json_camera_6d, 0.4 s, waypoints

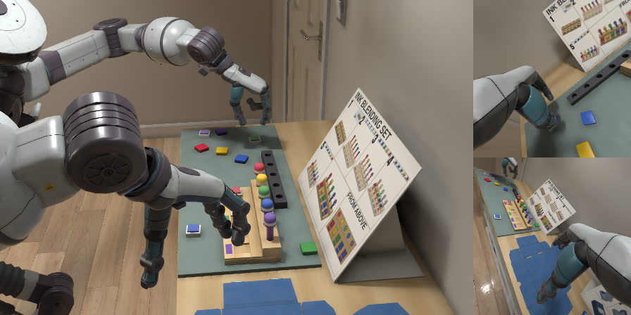R -62 132 749, 3 88 47, 74 -34 58, 119, tips 21 -14 152, 30 130 154, 6 130 155. L 48 -112 1566, 9 88 47, -99 4 12, 21, tips 22 -29 153, 22 -87 155, 9 -54 93. Base. Camera 763, -3 -88 -48
{"right": {"position": [-0.062, 0.132, 0.749], "rotation": [-0.675, -0.332, 0.658, 0.737, -0.340, 0.584], "gripper": 0.119, "thumb": [0.021, -0.014, 0.152], "index": [0.030, 0.130, 0.154], "middle": [0.006, 0.130, 0.155]}, "left": {"position": [0.048, -0.112, 1.566], "rotation": [-0.089, 0.480, -0.873, -0.992, 0.038, 0.123], "gripper": 0.021, "thumb": [0.022, -0.029, 0.153], "index": [0.022, -0.087, 0.155], "middle": [0.009, -0.054, 0.093]}, "base": [0.000, 0.000, 0.000]}

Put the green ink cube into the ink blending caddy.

{"right": {"position": [-0.062, 0.134, 0.750], "rotation": [-0.676, -0.333, 0.658, 0.737, -0.339, 0.585], "gripper": 0.119, "thumb": [0.021, -0.013, 0.152], "index": [0.030, 0.130, 0.154], "middle": [0.006, 0.130, 0.155]}, "left": {"position": [0.056, -0.096, 1.639], "rotation": [0.138, 0.470, -0.872, -0.987, 0.138, -0.082], "gripper": 0.021, "thumb": [0.022, -0.028, 0.153], "index": [0.022, -0.087, 0.155], "middle": [0.009, -0.054, 0.092]}, "base": [0.000, 0.000, 0.000]}
